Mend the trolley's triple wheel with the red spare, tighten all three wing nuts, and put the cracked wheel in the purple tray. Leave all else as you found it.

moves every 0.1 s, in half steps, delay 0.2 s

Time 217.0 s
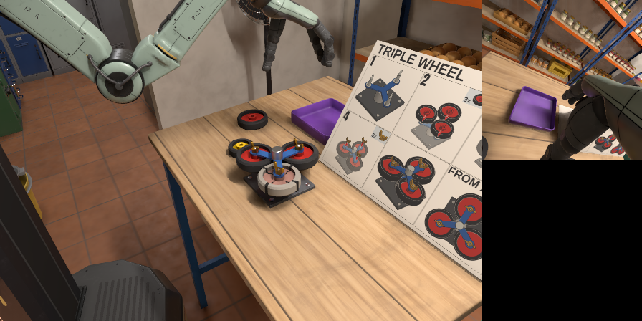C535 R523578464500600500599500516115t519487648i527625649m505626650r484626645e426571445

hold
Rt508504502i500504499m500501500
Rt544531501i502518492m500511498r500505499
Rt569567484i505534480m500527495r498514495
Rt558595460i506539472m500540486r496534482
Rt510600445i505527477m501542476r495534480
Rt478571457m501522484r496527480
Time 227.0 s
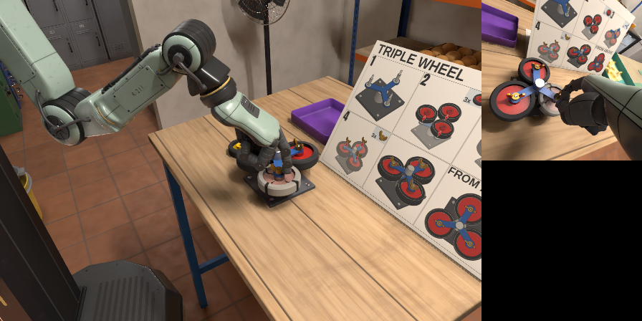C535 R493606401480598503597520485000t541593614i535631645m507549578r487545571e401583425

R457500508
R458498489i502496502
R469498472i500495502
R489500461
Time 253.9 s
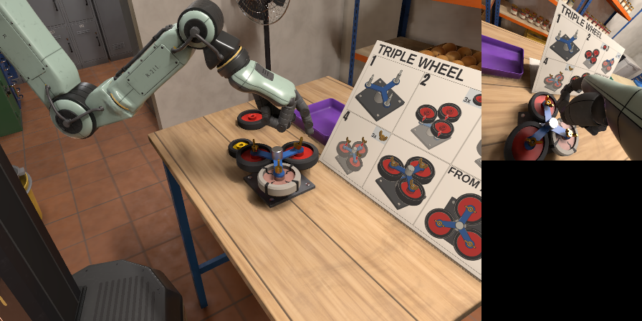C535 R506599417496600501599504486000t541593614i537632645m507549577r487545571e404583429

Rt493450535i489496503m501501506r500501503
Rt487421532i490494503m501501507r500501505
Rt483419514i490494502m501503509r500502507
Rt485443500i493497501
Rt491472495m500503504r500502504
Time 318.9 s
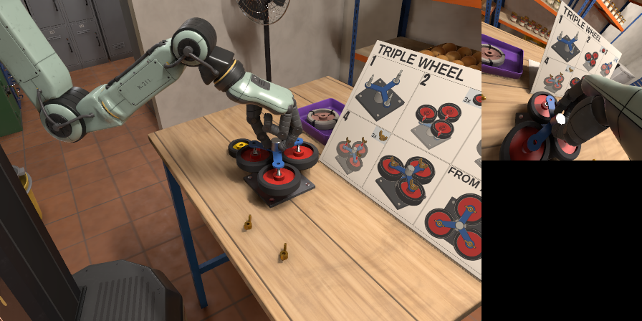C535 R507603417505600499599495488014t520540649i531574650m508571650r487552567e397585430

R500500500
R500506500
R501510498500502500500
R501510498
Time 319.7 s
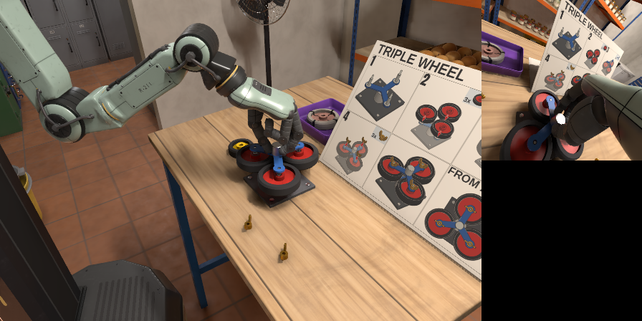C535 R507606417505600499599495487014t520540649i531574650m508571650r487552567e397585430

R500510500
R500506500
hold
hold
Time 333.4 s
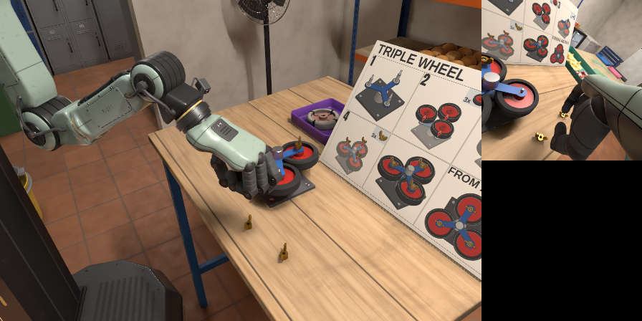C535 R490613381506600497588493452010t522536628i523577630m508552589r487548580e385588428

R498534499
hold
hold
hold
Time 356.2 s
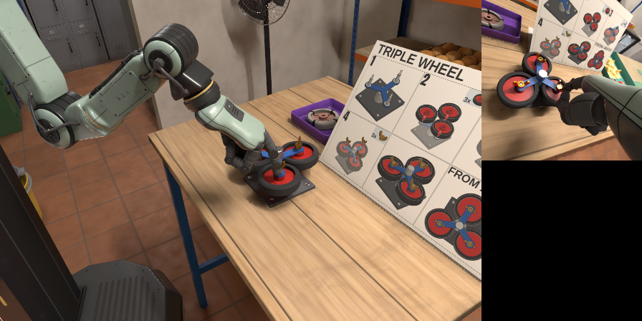C535 R484606399481598503597519485000t541593614i536637643m507548577r487545571e395585425

R520500534
R532500523i502496502
R539502507i505499501
R540502489i504503499
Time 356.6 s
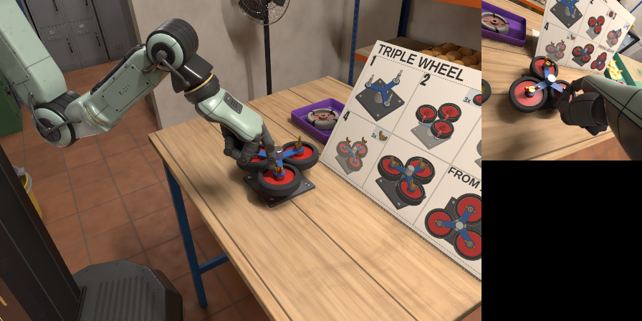C535 R487606405481598503597520485000t541593614i532626647m507548577r487545571e397585427

R531502472i504504499
R514500462i502506498
R492498459i499508498
R473496465i499507497
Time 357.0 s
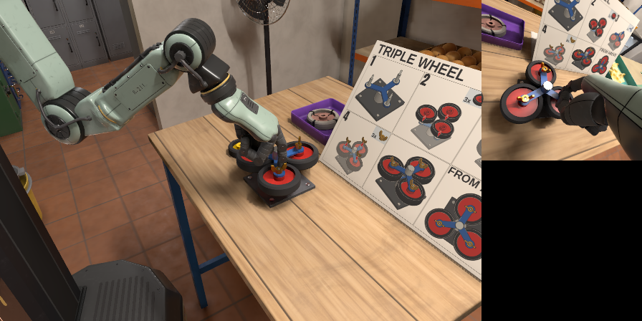C535 R493607402480598503597520487000t541593614i541628647m507548577r487545571e402583424

R461498480i498504498
R457500502i496500500
R466500520i496498501
R479502534i497497502
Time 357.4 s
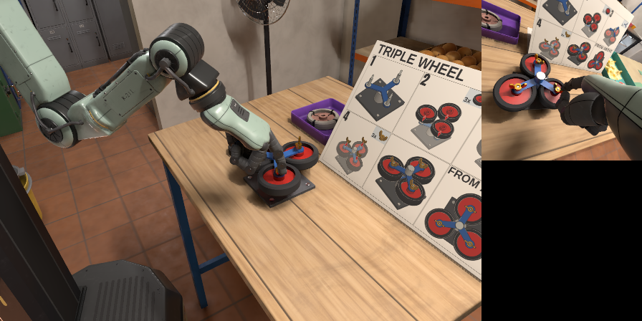C535 R486606397481598503597519486000t541593614i539640642m507548577r487545571e397585424

R497504540i499495502
R516504541i501494502
R532502532i502493503
R540500513i503496502
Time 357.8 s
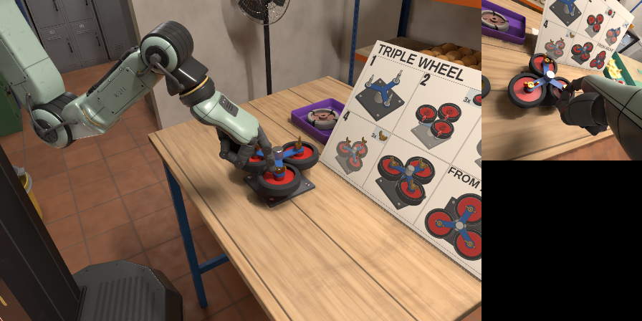C535 R484606404481598503597519484000t541593614i532633644m507548577r487545571e394586427

R539498493i504499501
R532498472i504502499
R518498461i503503499
R499498459i501503499
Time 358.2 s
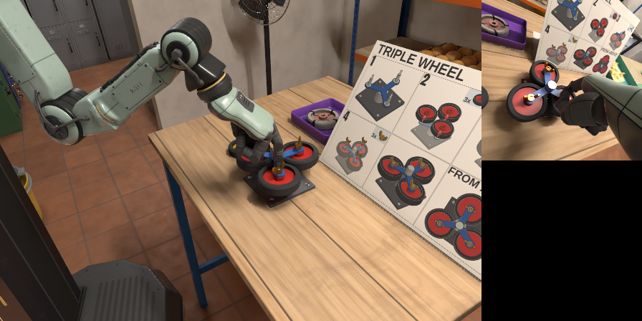C535 R492607404480598503597520486000t541593614i538626647m507548577r487545571e401583425

R481496463i499504498
R465496475i498502499
R459498493
R460500513i496497501
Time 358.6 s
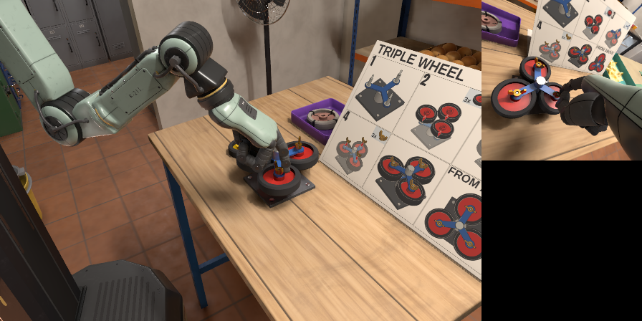C535 R489606397481598503597519487000t541593614i541635643m507548577r487545571e400583423

R471500527
R490502537i498496502
R503502532i500496502
R504502518i502496502
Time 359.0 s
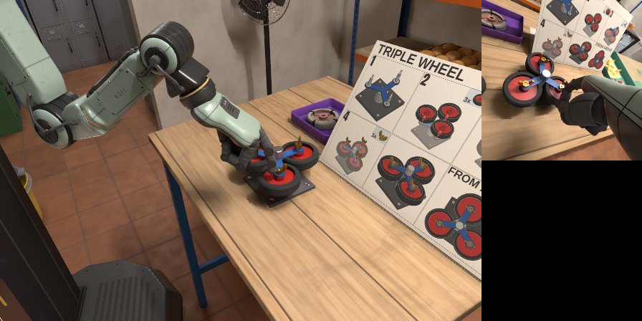C535 R484606401481598503597519485000t541593614i534634644m507548577r487545571e394585426

Ri505496502
Ri506496502
R500504510i507496501
Ri508496501
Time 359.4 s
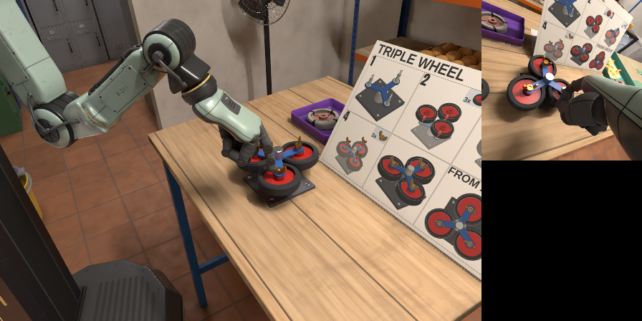C535 R484606403482598503597519484000t541593614i531633645m507548577r487545571e394585426

R505504511
R509504512i509497501
R509504514i510498501
R499500502500500500500i511499500
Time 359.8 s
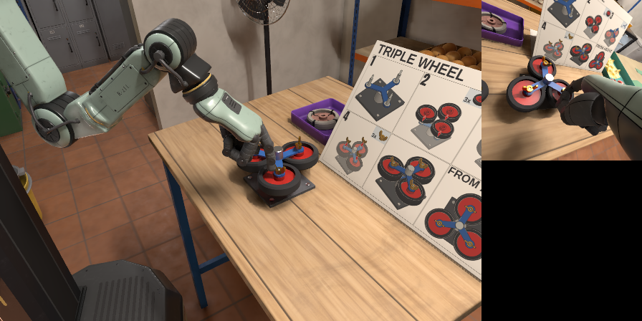C535 R485606403482598503597518483000t541593614i532629646m507548577r487545571e395585426

Ri512500499
hold
Ri508501499
Ri508502499
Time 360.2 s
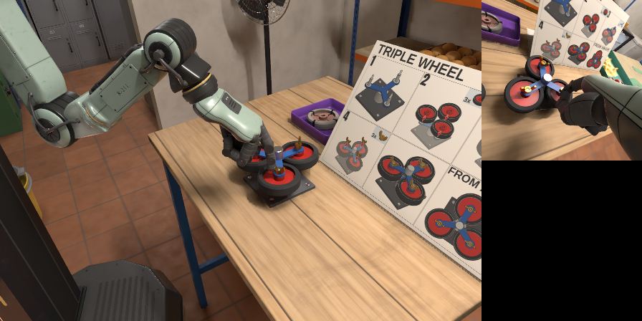C535 R485606403482598503596518480000t541593614i536629646m507548577r487545571e395585427

hold
R502502510502492501500i507502499
R503506512502488501500i507503498
R506508515502488501500i508503498
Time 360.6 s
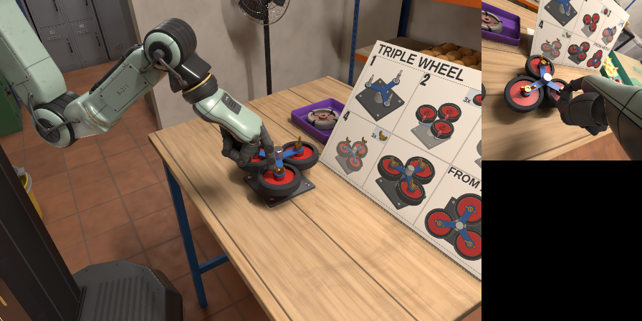C535 R485605402482598503596519481000t541593614i537630646m507548577r487545571e395585426

R511508522503490503500
R518508525i509504498
R522508524i511504498
R523508521
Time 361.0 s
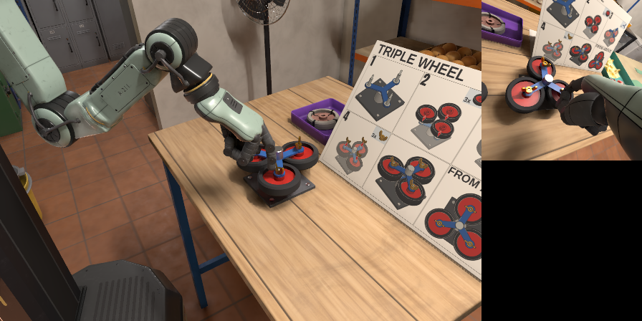C535 R486605403482598503597518482000t541593614i533627647m507548577r487545571e396585426

R523508519
R523510519i513509496
R519510518i515515494
R517512519
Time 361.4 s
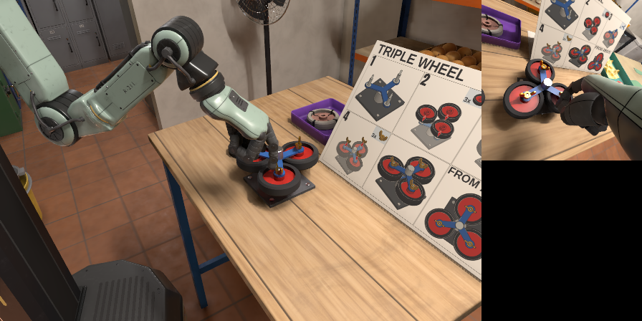C535 R489605404482598503597518481000t541593614i531618649m507548577r487545571e398584426

Ri516519493
Ri517521492
Ri518523492
Ri519525491
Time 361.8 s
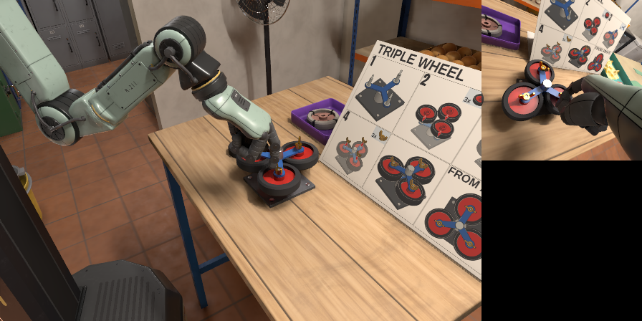C535 R489605404482598503597518481000t541593614i532616649m507548577r487545571e398584426

Ri521526489
R519512518i522529487
R523512517i523530486
Ri524531485
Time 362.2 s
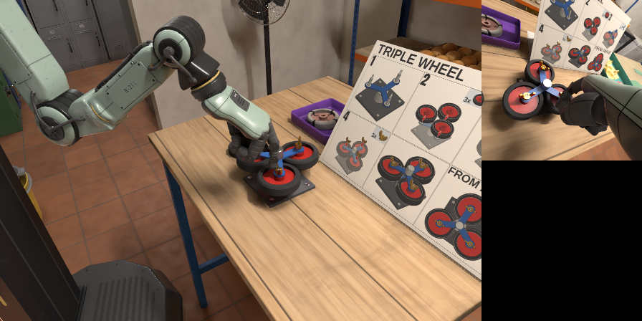C535 R489605404482598503597518481000t541593614i533618649m507548577r487545571e398584426

Ri525534482
Ri526536480
Ri526537479
R517514521i527538478
R511514520i527538476
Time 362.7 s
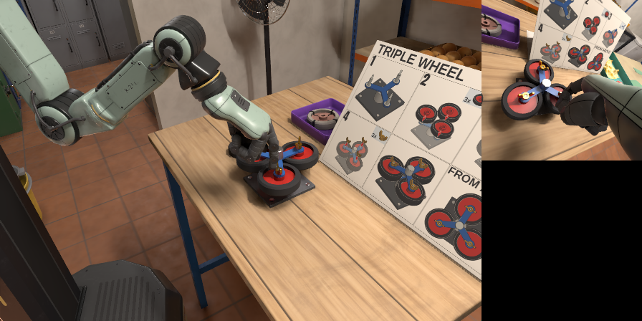C535 R489605403482598503596518481000t541593614i534619650m507548577r487545571e399584426

R504512518i527537476
R500508510i523531477
R497502505i516528479
R495498503i515524481
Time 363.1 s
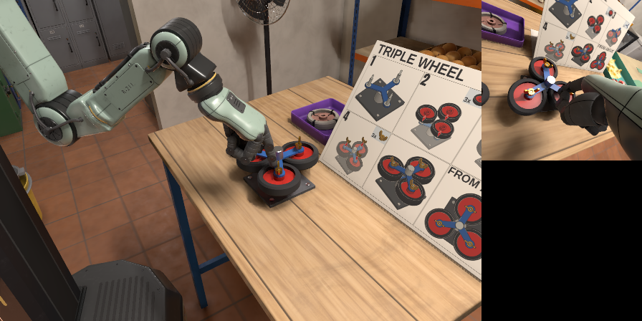C535 R486607405480598503597520483000t541593614i547632645m507548577r487545571e396585427

R487500497i485492508
R489500496500498500500i480484513
R498500499i482484511
R510502500i492491504
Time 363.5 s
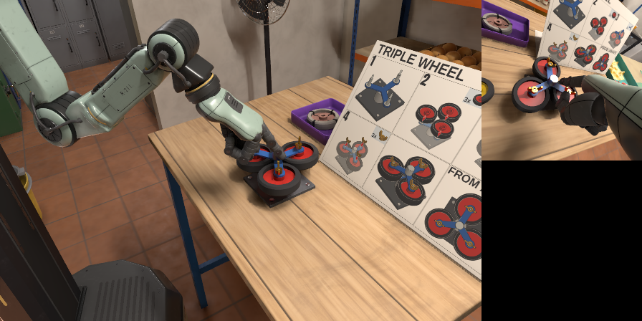C535 R484606405481598503597520486000t541593614i546640642m507548577r487545571e395586427

R519502502i496500499
R519502504i499503498
R517500504
R517500502i500504497
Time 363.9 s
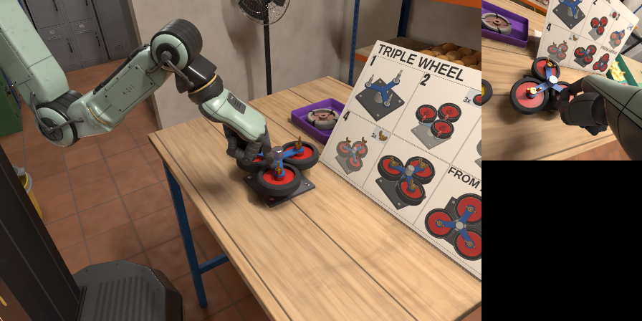C535 R487607405480598503597520486000t541593614i536627648m507548577r487545571e397585426

R519500502i501507496
R521500501i502509495
R518502500i502512493
Ri503515492
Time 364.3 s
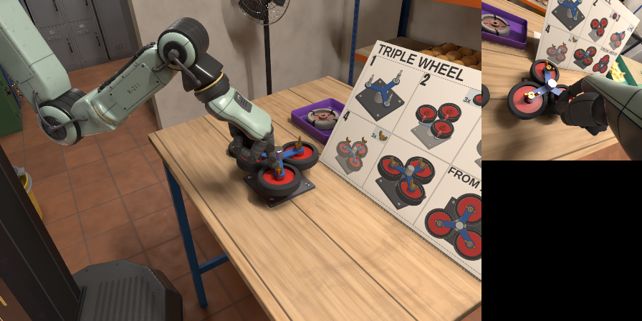C535 R490606405480598503597520486000t541592615i535618651m507548577r487545571e399584426

R510504500i503518490
Ri504519491
Ri504522491
R515502501i504525491
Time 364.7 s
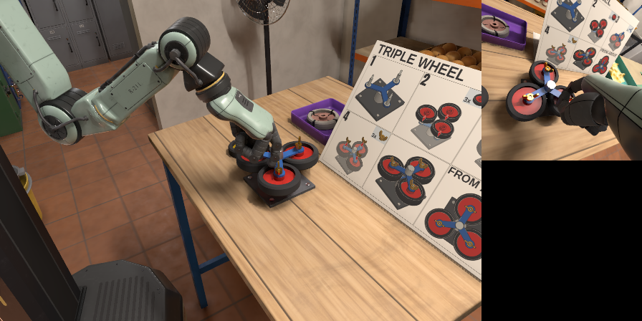C535 R490606405481598503597520486000t541593614i534612647m507548577r487545571e399584426

R518502500i505530491
R522502499i505532491
R524502498i505534490
R527502500i505536489
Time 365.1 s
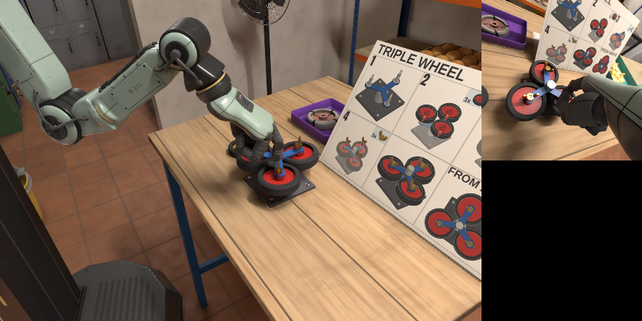C535 R490606405480598503597520487000t541593614i535612646m507548577r487545571e400584426

R527502500i505538487
Ri506540486
Ri506541485
Ri506541484
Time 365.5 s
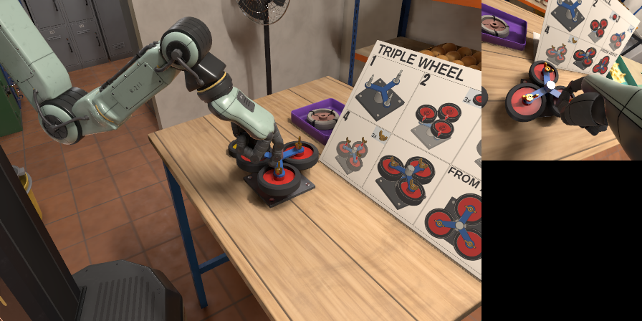C535 R490606405480598503597520487000t541593614i535613648m507548577r487545571e400583425

Ri506542482
Ri506542481
Ri506543481
R524504498
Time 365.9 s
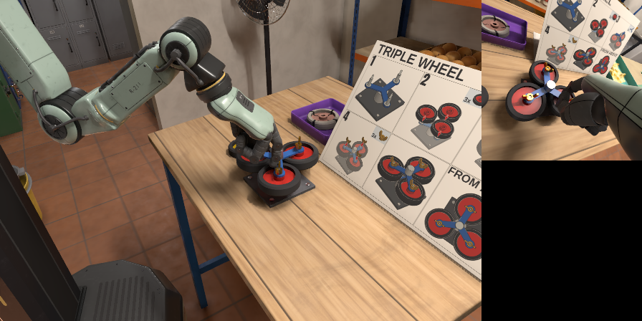C535 R490606405480598503597520487000t541593614i535616649m507548577r487545571e400584425

R514504499i506542480
R506502499i505543477
R500502498i505541477
R493500497i504536479
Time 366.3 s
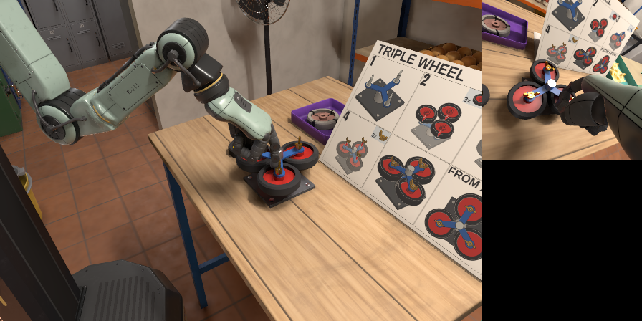C535 R488606405480598503597520487000t541593614i536625647m507548577r487545571e398584426

R489496496i504534479
R488484494
R493462496i502523485
R493446504i500517488
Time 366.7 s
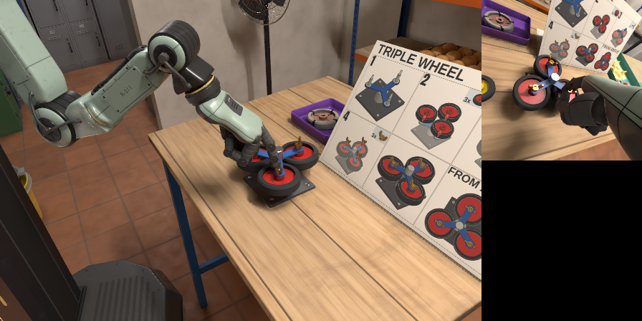C535 R483606405478598503597522487000t541593614i540644639m507548577r487545571e395585426

R481460533i500514490
R462488564i498484511
R454506576i497477516
R457518570i497476514
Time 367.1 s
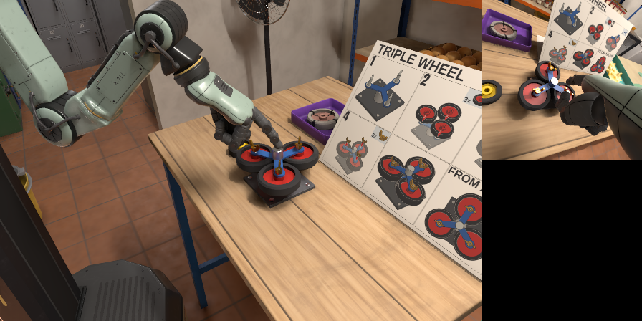C535 R479599411480598503597520486000t541593614i540656631m507548577r487545571e392586429

R475530541i499488506
R491536516i500495502
R500526502i500498500
R500510500
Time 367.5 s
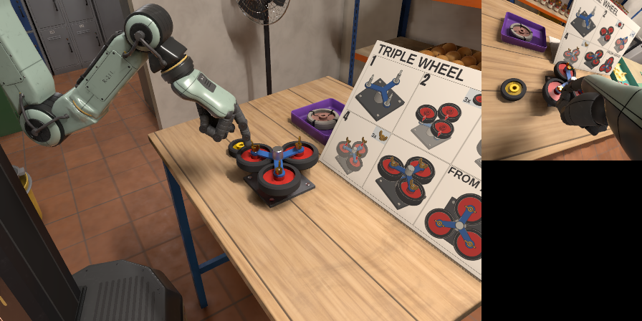C535 R472605422481598503597520486000t541593614i537633645m507548577r487545571e383588433

hold
hold
R501496514
R506496527
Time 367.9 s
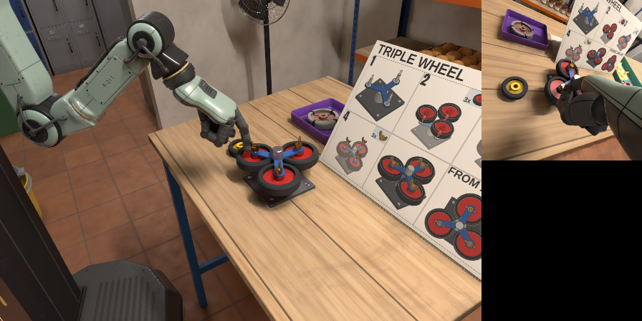C535 R472606422480598503597520486000t541593614i537632645m507548577r487545571e382588433

R517498529
R530500524
R537502510
R537500491i502503499
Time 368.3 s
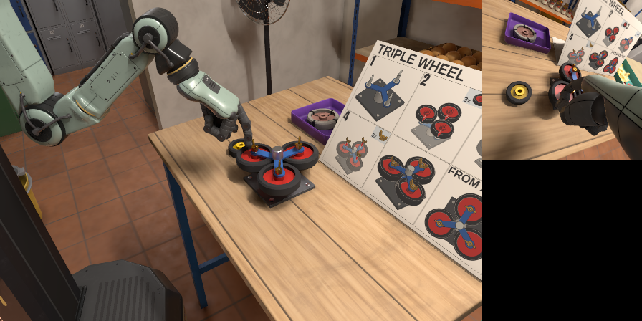C535 R476605427480598503597520486000t541593614i536629646m507548577r487545571e385588434

R527498473
R512498462i500504499
R493500461500502498500i499504499
R476500467i498504499
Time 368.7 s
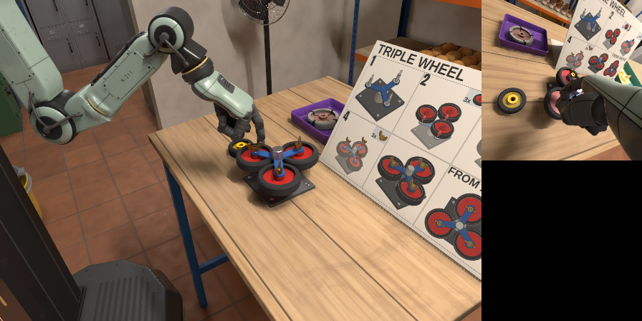C535 R481605423480598503597520487000t541593614i539631645m507548577r487545571e390587432

R463500482i498501500
R458500497i498500500
R465502516i498498501
R477502532
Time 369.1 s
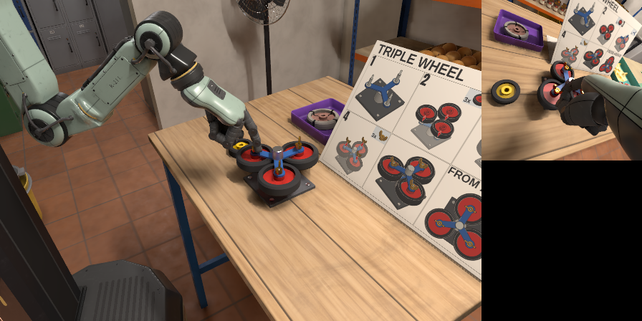C535 R475605418481598503597519486000t541593614i538638643m507548577r487545571e384588432

R495502540i500495502
R512502542i502494502
R528502531i502494502
R539502516i503496501
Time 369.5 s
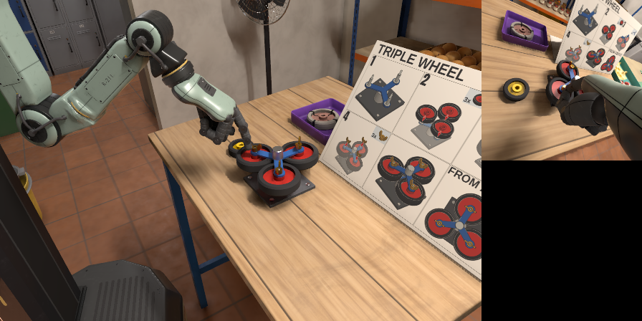C535 R473606425481598503597519484000t541593614i532633645m507548577r487545571e382589434

R539500493i504499500
R533500474
R518500461
R501500459i500505498
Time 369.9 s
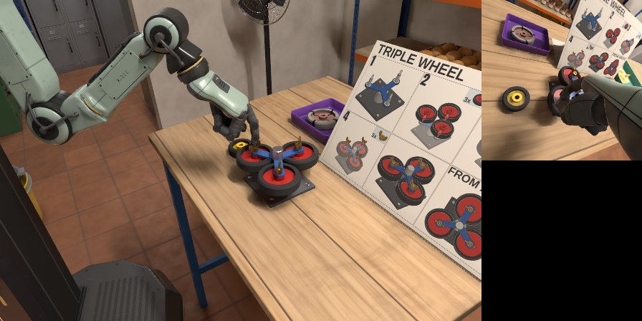C535 R480606425480598503597520486000t541593614i539625647m507548577r487545571e388587433

R479500464i499504499
R465500471i498502500
R458502489i497499501
R459504510i496496502
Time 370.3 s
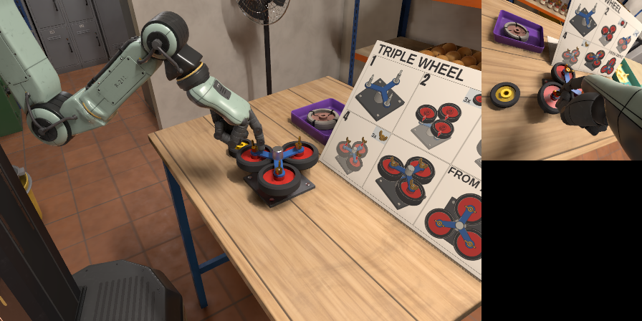C535 R478606418481598503597519486000t541593614i541636643m507548577r487545571e386588432

R472504529i496495502
R487502540i498495502
R507500539i500496501
R526498531
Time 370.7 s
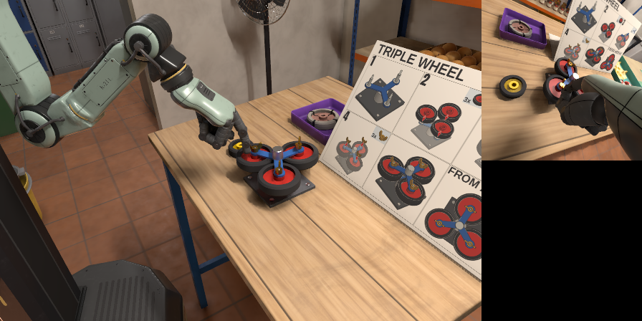C535 R471606423481598503597519485000t541593614i535632645m507548577r487545571e380589434

R537500518i502499500
R541500501i503501500
R535500484
R526496469i502506498
